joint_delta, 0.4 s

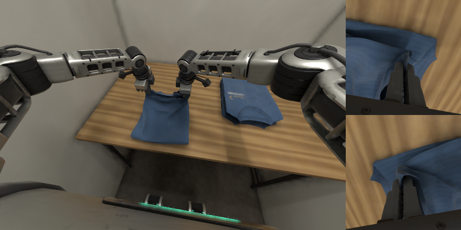R joints 88 1 -109 59 84 -65 -28, 572 12 118, 27 0 -96, -96 1 -27, 4. L joints 82 37 -95 80 74 -67 -44, 572 203 119, 27 -1 -96, 96 -2 27, 4. Torso joints 443. Base. Head 8 52. Camera 115 11 529, 61 9 -79, 14 -99 0

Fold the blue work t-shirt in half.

R495497500492498504497499 L496498499497490507504498 E500500
